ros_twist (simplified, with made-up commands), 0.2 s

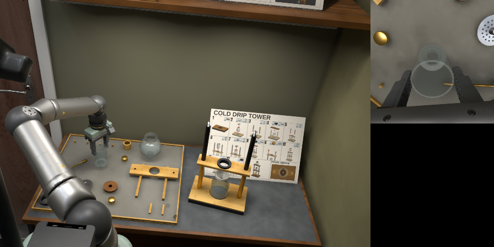R 615 119 892, 0 0 -100, -82 57 0, 57. Base. Camera -553 -210 1910, 81 -2 -59, 4 -100 8

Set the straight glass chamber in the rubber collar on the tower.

twist: {linear: {x: -0.002, y: -0.003, z: 0.078}, angular: {x: 0.00, y: 0.00, z: 0.00}}
gripper: {position: 0.047}
cmd_vel: {linear: {x: 0.000, y: 0.000}, angular: {z: 0.00}}
